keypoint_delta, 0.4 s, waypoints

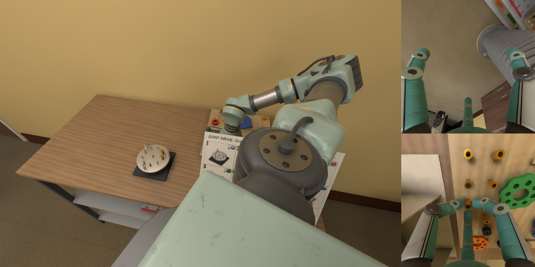R 122 623 456, 1 100 0, 67 0 75, 18, tips 0 -17 147, 15 9 147, -14 8 147. L -428 248 -157, 0 100 0, 53 0 85, 142, tips 0 82 147, 71 -41 147, -71 -41 147. Base. Head -58 48. Camera 677, 0 74 67, 100 0 0

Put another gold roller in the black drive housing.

R501507500502501504496501497t500503500i498499500m502499500 L501500499499500501499500501 B500500500 E500500
